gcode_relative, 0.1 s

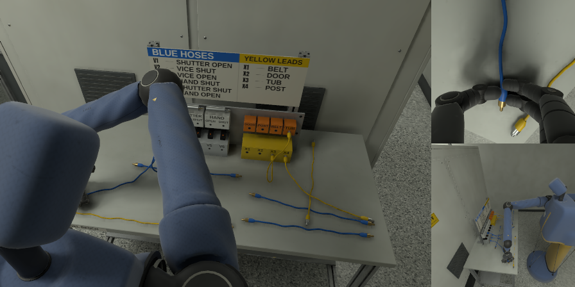R 584 359 2, 0 0 -100, -88 -47 0, 3, tips 0 -15 156, 15 7 160, -15 15 160. Base. Camera -105 -270 1073, 70 10 -71, 14 -99 0

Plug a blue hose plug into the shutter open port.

G91 G1 X0.0 Y0.0 Z0.0 A0.0 B0.0 C0.0 S0.0
